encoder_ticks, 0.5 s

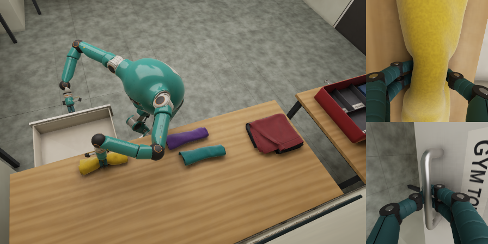R joints 37 98 -31 111 143 -29 -78, 489 -286 677, 34 69 -64, 28 58 77, 0, tips 0 -3 143, 12 0 144, -12 1 144. L joints 106 68 -51 99 89 -100 118, 570 204 826, 10 -5 -99, -45 -89 0, 42, tips 0 33 145, 12 -27 146, -12 -26 146. Torso joints 277. Base. Camera 736 854 2130, -45 -32 -83, -68 73 8
2468,3161,1700,3305,3673,1722,1162,0,0,-3,143,12,0,144,-12,1,144,3256,2820,1470,3171,3058,913,3394,42,0,33,145,12,-27,146,-12,-26,146,277,0,0,2048

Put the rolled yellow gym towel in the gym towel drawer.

2463,3166,1703,3308,3678,1722,1160,0,0,17,128,12,-16,135,-12,-14,135,3256,2821,1471,3173,3059,913,3394,26,0,23,144,12,-18,145,-12,-16,145,277,0,0,2048
